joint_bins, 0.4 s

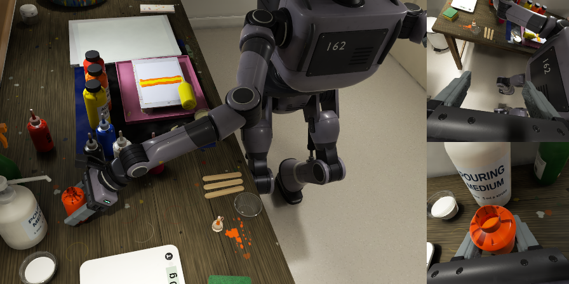R joints 82 21 103 58 86 25 7, 403 -814 38, 9 -79 -61, -99 -11 0, 52. L joints 93 37 -46 101 -55 91 -11, 356 85 367, -12 -73 -68, -99 5 12, 94. Torso joints 255. Camera 929 -669 826, -63 23 -74, 25 96 9

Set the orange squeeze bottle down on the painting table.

147 125 118 138 124 139 118 114 128 128 128 128 128 128 128 255 128
